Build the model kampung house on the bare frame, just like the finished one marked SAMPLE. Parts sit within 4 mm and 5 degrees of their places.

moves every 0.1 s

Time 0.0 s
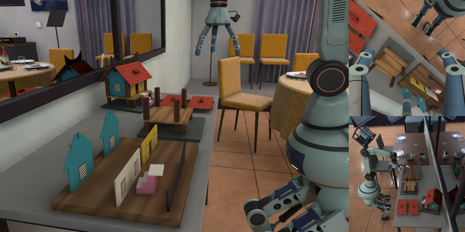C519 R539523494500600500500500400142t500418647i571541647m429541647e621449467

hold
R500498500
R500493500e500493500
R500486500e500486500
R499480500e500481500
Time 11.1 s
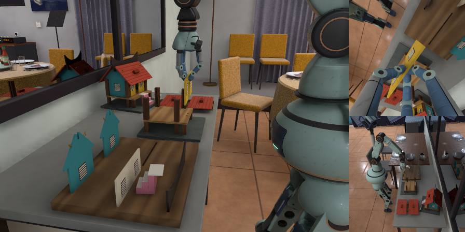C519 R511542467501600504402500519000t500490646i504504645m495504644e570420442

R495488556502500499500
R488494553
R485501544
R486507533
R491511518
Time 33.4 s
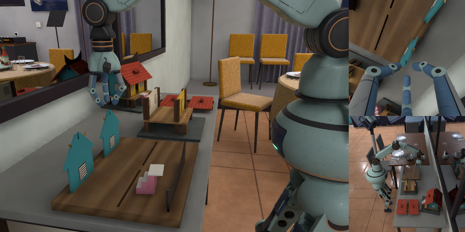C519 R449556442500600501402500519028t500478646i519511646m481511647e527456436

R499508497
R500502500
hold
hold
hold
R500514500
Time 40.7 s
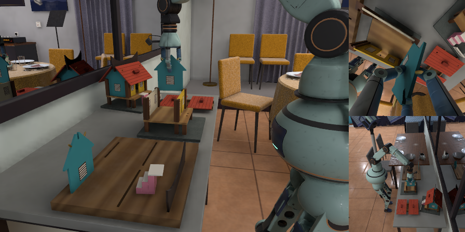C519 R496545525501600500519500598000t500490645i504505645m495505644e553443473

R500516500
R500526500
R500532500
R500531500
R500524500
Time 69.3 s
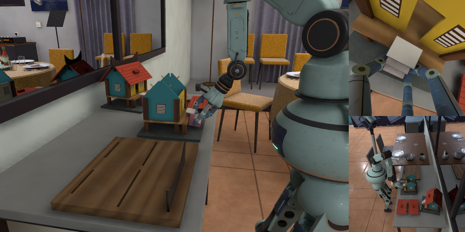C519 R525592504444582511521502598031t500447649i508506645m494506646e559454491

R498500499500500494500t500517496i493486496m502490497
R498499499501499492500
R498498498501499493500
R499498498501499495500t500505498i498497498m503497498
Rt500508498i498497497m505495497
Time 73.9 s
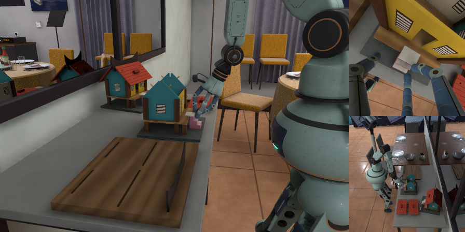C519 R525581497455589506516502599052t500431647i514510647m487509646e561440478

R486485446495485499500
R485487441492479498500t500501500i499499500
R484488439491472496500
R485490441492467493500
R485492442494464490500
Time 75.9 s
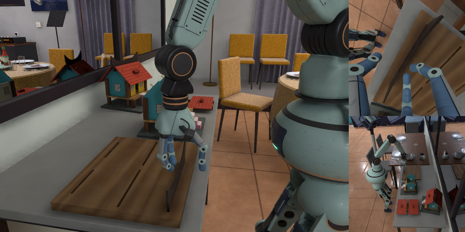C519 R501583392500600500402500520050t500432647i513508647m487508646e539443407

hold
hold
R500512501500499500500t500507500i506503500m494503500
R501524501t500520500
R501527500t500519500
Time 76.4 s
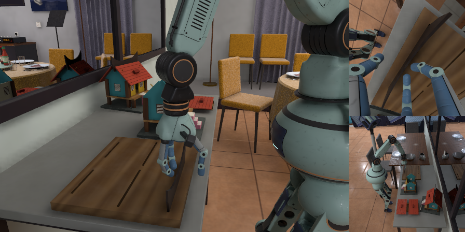C519 R501588392500600500402500519049t500441647i517510646m483510646e536447406

R500520500t500514500
R500511500t500512500
Rt500512500
Rt500512500
Rt500513500
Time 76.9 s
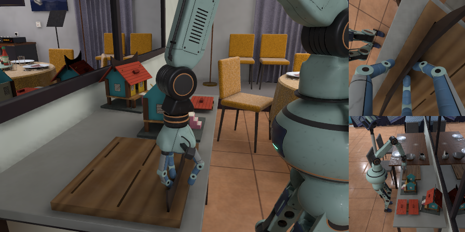C519 R501593392500600500402500519037t500464647i519511647m481511646e533451405

R500500500t500513500
Rt500506500i496497500m504498500
Rt500506500
Rt500506500i496497500m504498500
Ri495498500m504498500
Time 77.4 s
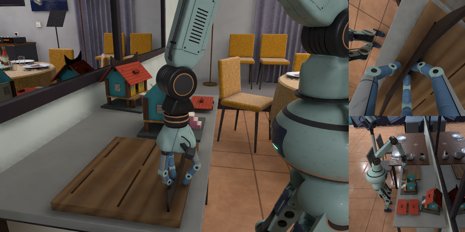C519 R501593392500600500402500519022t500478647i515509647m484509646e533451405

Rt500506500i495498500m504498500
Rt500506500i495498500m504498500
Rt500506500i495497500m504498500
Rt500506500i495497500m504498500
Rt500506500i495496500m504497500
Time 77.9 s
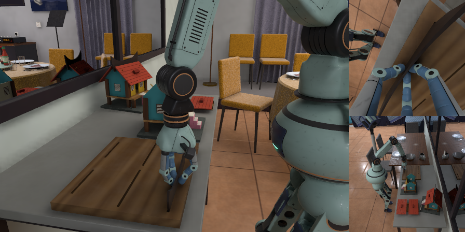C519 R501593392500600500402500519008t500487647i509506647m490506647e533451405

Rt500501499i494496499m505497500
Rt500508496i491493494m508495495
Rt500520487i477485480m522486482
Rt500531479i467479466m532480468
Rt500532476i466479463m533480465
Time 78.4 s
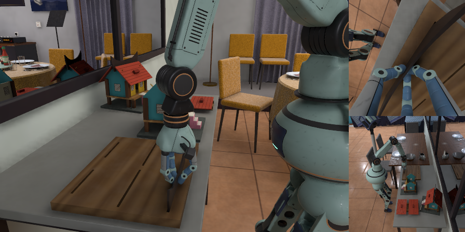C519 R501593392500600500402500519000t500489646i504504646m494504645e533451405

Rt500531477
R500494500
R500483500t500530478
R499473505
R498468512
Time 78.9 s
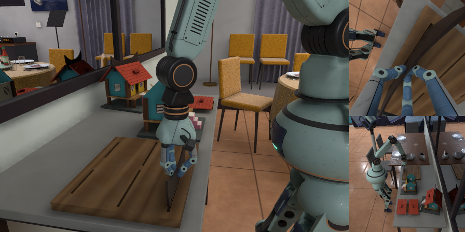C519 R501587393500600500402500519000t500490646i504505646m495505645e537446407

R498464523
R496460534
R495458543
R495459549
R495462551501499499500
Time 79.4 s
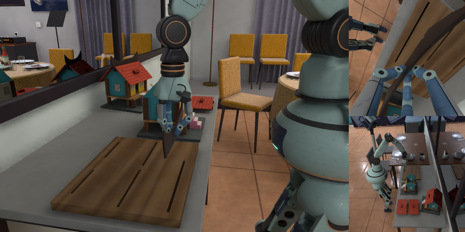C519 R499565412500600500402500519000t500490646i504505646m495505645e549432421

R495464551501499498500
R494465553
R495467555501499499500
R495469558501499499500
R495471558501499498500
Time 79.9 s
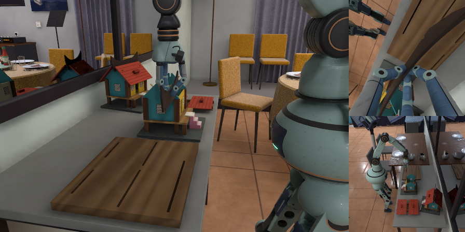C519 R497548438501600500402501517000t500490646i504505646m495505645e559425434

R495474558501499498500
R494475561501499499500
R494477564501499499500
R494481564
R494488565
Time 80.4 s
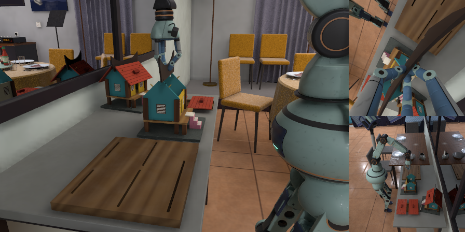C519 R494534474503600500401503516000t500490646i504505645m495505645e560426446

R495495563501499499500
R495504558
R495513549
R497518533
R499519516
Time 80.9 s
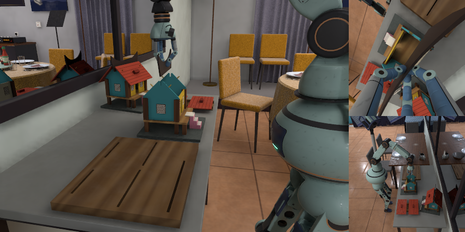C519 R491537502504600500401504515000t500490646i504505645m495505645e553435459

R499514504
R499507500
hold
hold
hold
hold
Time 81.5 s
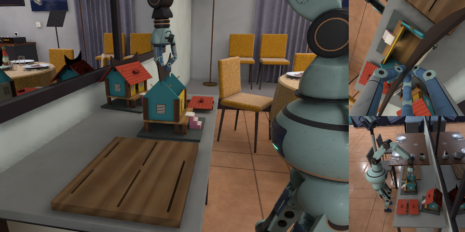C519 R491540503504600501401504515000t500490646i504505645m495505645e552436461

R502500499500502503500
R503499499501503505500
R502500500501502504500
R501503500
R500505500
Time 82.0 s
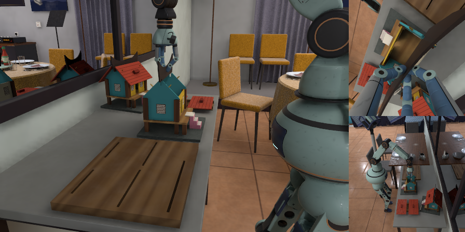C519 R492541502499600501402499518000t500490646i504505645m495505645e554434460

R499506499
R500506499
R500506499
hold
R500501500
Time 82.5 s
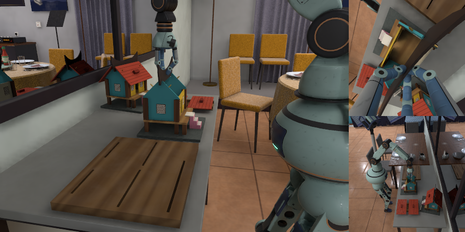C519 R491544502499600501402499518000t500490646i504505645m495505645e553435460

hold
hold
R500502501
R500504501
R500504500
R500502499
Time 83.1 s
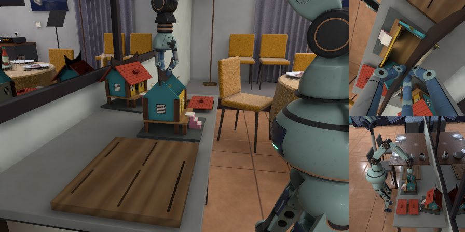C519 R491545502499600501402499518000t500490645i504505645m495505645e553435461

R500502498
R500502497
R500502496
hold
R500500498
R500500497
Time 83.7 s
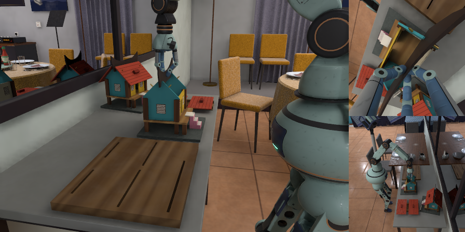C519 R491545501499600502402499518000t500490645i504505645m494505645e553435460

R500500498
R500501499
R500502501
R501503502
R501503502
R500502501
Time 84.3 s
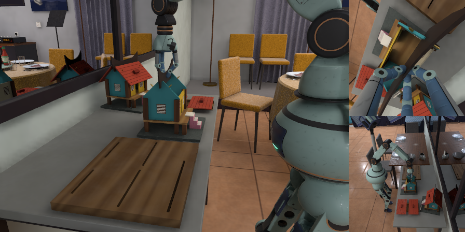C519 R492546502499600501402499517000t500490645i504505645m495505645e552436461

hold
hold
hold
Rt500516491i481487485m519488486
Rt500499500i499500500m501500500
Rt500498500i502501500m498501500
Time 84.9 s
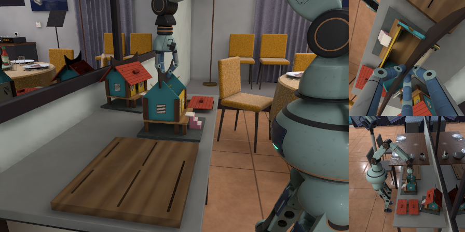C519 R492547502499600501402499518003t500488646i505506646m493505646e552436461

Rt500497500i503502500m497502500
Rt500497499i503501499m497501499
hold
Rt500499500
Rt500501500
Rt500502500
hold
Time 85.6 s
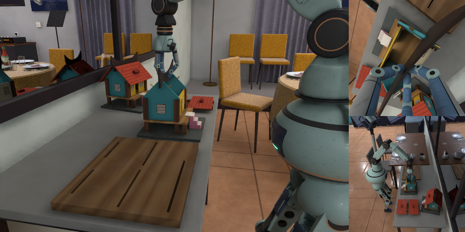C519 R492547502499600501402499518009t500486646i509507645m490507645e552436461

hold
hold
Rt500493501i509504501m493504501
Rt500492501m492504502
Ri508503501
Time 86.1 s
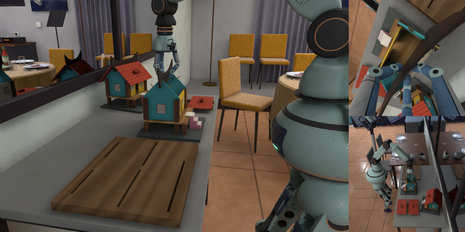C519 R492547502499600501402499518022t500480646i516510646m484510646e552436461

Rm496501501
Rt500499500
Ri501500500
Ri501500500
hold
hold
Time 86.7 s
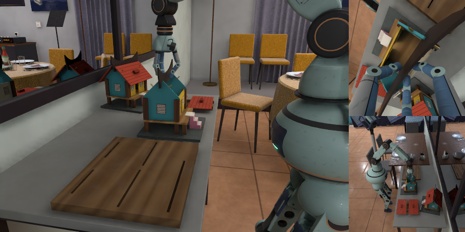C519 R492547502499600501402499518027t500478647i519511647m481511647e552436461

R501488501t500494500i506503500m494503500
R501474502500502500500
R504462506500511500500t500495500
R507458512499523500500
R514464524499533500500
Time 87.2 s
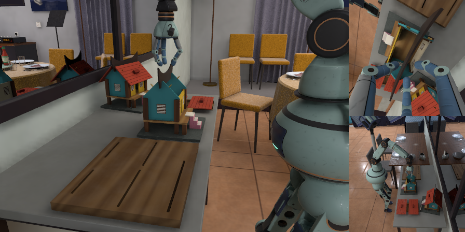C519 R493532505499600501406499534040t500472647i524514647m476513647e557431459

R520474534499540500500
R523487538499544500500
R524497539500547500500
R524505538500549499500
R522509536500549500500
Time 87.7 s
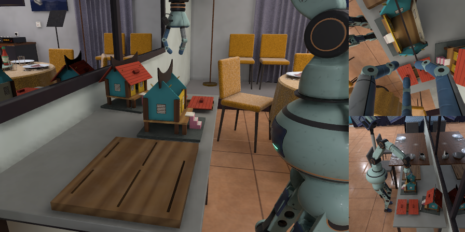C519 R505526524500600500462500593040t500472647i525514647m476514647e562432467

R521512535500549500500
R521515533500549500500
R520517532500549500500
R520520532500549500500
R519524534500549500500
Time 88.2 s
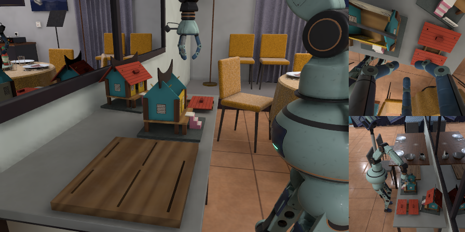C519 R516534542500600499551501586040t500472647i525514647m476514647e564438478

R520528534501549500500
R522532536501548499500
R523536539500545500500
R523540539500539500500
R522541537501532500500
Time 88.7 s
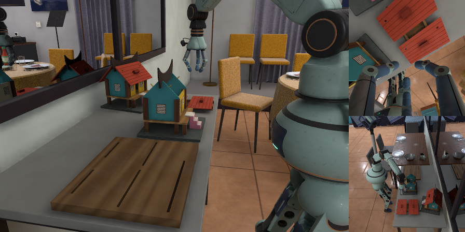C519 R528553563500600499598500518040t500472647i525514647m476514647e565453494

R521544534501525500500
R519547531501519500500
R516546526501514500500
R512542520501510500500
R507533511501506500500
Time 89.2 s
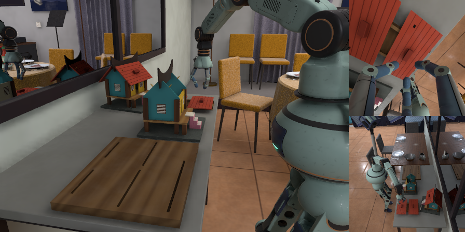C519 R537576578500600499599500483040t500472647i525514647m476514647e568473508

R503523504
R501511501501501500500
R500504500
hold
hold
hold
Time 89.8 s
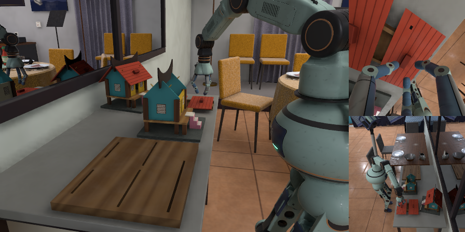C519 R538583579500600500598500480040t500472647i525514647m476514647e567478509

R500513498
R499525497
R499526498
R500521500
R500512500
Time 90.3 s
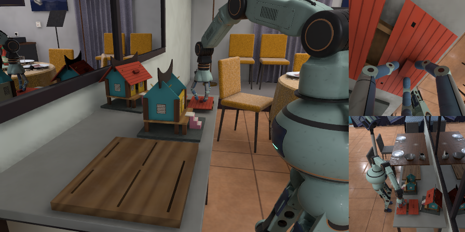C519 R538593579500600500598500480040t500472647i525514647m476514647e567484511

hold
hold
Rt500505500i496498500m505498500
hold
Rt500505500i495498500m505498500
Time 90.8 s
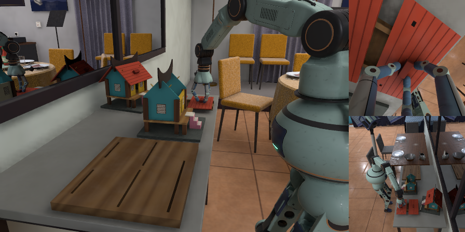C519 R538593579500600500598500480034t500476647i522513647m479512647e566484511

Rt500505500i496498500m504497500
Rt500505500i496498500m504497500
Rt500505500i496497500m505497500
Rt500500499i500499500m505497500
Rt500499499m506496499
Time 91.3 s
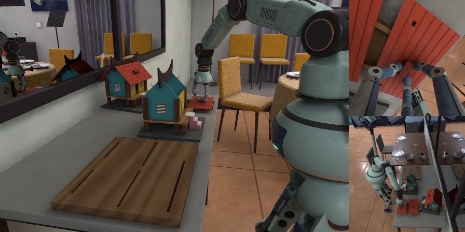C519 R538593578500600500598500480026t500479647i519511647m483511648e566484511

Ri501500499m506496499
Rm506496499
R500501501m505496499
Rm505496499
Rt500501500m505496499
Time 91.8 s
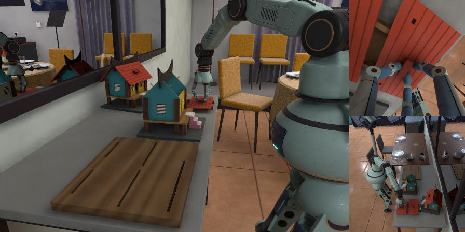C519 R538593578500600500598500480024t500477647i519511646m488508647e566484511

Rt500507497i493496497m508494495
Rt500520490i477487487m523486483
Rt500531482i467481475m532479470
Rt500532480i472482476m529477470
Rt500532480i474482477m525477474
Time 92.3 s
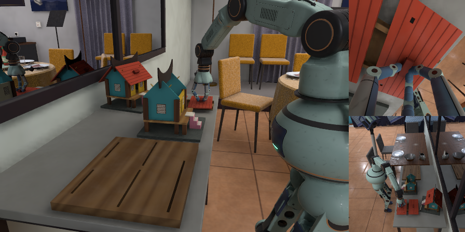C519 R538594579500600500598500480010t500480645i508508642m497508643e567484511

hold
Rm524476474
Rm523476474
R500498500
R500489500m523475474
R499477497499499502500
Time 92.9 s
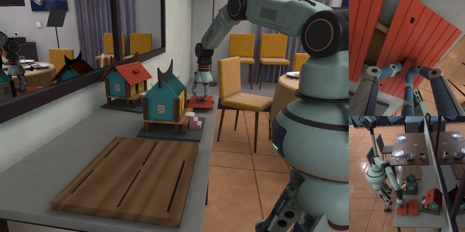C519 R538592579500600500598500480010t500480645i507507642m497507643e567483511

R498467487497497505500m522474475
R496462476494496508500
R494463465491495513500
R492466457489494519500t501532480m522473475
R491470452489494525500
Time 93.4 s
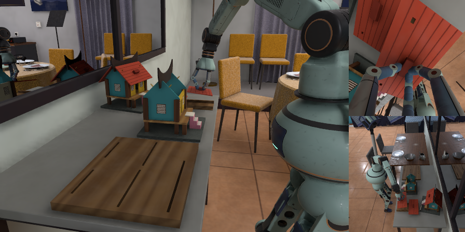C519 R535573564481597488598518487009t500480646i507507642m497507643e572463505

R490472449491495531500
R489476448495499533500t501532479m521472474
R488478447500504531500
R486479445505509525500
R485480444508512517500t501532479m520472475
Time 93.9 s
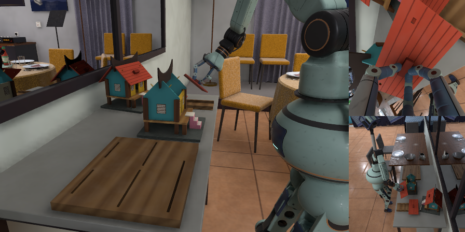C519 R527560535434574486575565485009t500480645i507507642m497507644e581443494

R485481443509512509500t501533479
R486483443509511503500t501533479
R485488447507509500500t501533479m519472476
R484492453504506499500t501533479
R485496462502503498500t501533479m519471476
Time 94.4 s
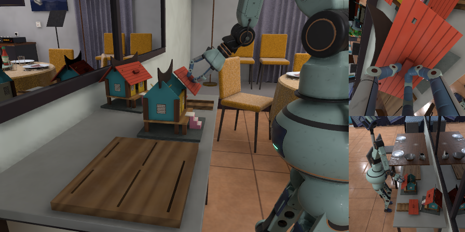C519 R519552507428569510567572482009t500480646i506507641m496507644e576428471

R487500473501502499500t502533479
R490505486t502533478m518471476
R491507496500500500500t502533478
R494505501t502533478m518471477
R498502501t502533478
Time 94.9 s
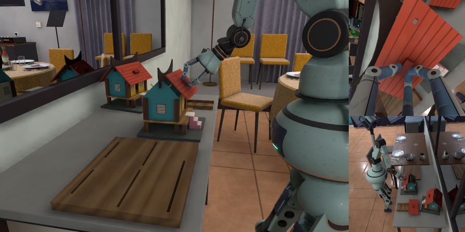C519 R513554500430570512568571482009t500480646i506507641m496506644e572428468

Rt502533478m517471477
Rt502533478
Rt502533478
Rt502533478m517471477
Rt502533478
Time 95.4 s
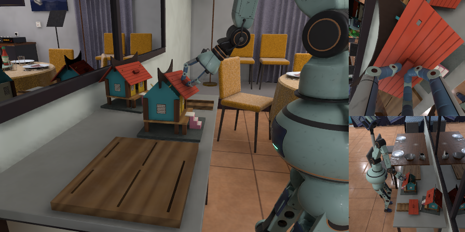C519 R513554500429570512568571482009t500479646i504507641m494506644e572428468

Rt502533478m518471477
Rt502533478i479485480m518470476
Rt502534478
R501499500t502534478i481485481
R504496499t502534478i485485483m522472475
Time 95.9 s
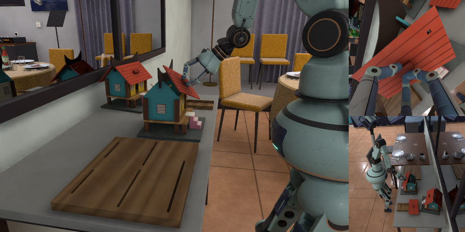C519 R513554500429570512568571482010t500479646i498507638m489503646e572428468

R507493498501499500500t502533478m528474473
R504496498505494498500t502533478i491487489m530475472
R499503499508490497500t502533478i492487490
R494506501507491497500t502533478m530476472
R493507501505494498500t502533478m531476472
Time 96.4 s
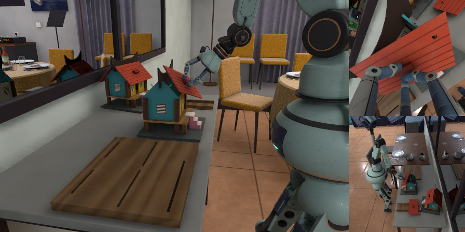C519 R514553499431571510571570496013t500480645i494506635m486502646e572427467

R496505500t502533478
R499502500501499500500t502533478i492486490
Rt502533478m531477471
Rt501533478m532477471
Rt501533478i492485489
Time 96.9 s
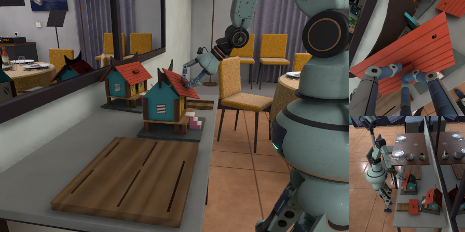C519 R513555500431571510572570500012t500480645i494506635m486503647e571428468

Rt501533478m532478471
Rt501533478
Rt501533478m533478471
R501499500
R505495499
R508491498501499500500t501533478i493484489m533479470
R508491498505495498500
R505494500509492495500t501533478i493483489m534480470
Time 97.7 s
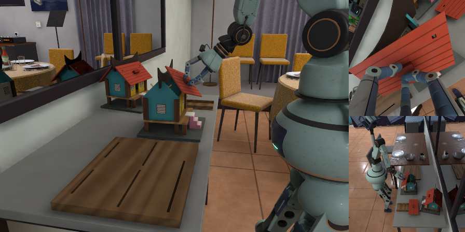C519 R515552499431572510572569502012t500480645i494507635m487503646e574426466

R501497502513488494500
R497499503516486493500
R495501503514488493500
R495503502509492495500t501533478m535481470
R495505502505495497500
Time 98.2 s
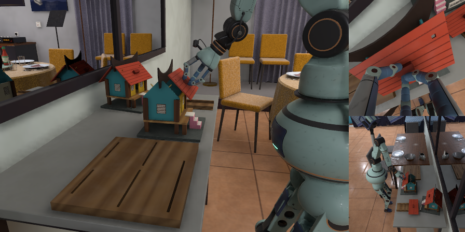C519 R515552500437577514576556534012t500480645i494507635m487503647e574425462

R494506502
Rt501532479i493481488m535481470
hold
Rt501532479m536482470
hold
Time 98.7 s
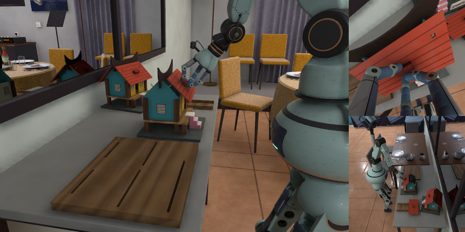C519 R513554501438577514576554536012t500480645i495507635m487503647e572426463

hold
R499501499500502500500
R498502499500504501500i493480488m536483470
R498502499
R498502500t501532479i490484487m538483468
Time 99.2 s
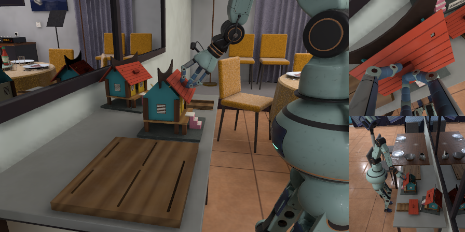C519 R513554501438577516576555533012t500480645i495507635m487504647e571426463

R497502501
R497502501
R497501500
R498501500t501530481m538481467
hold
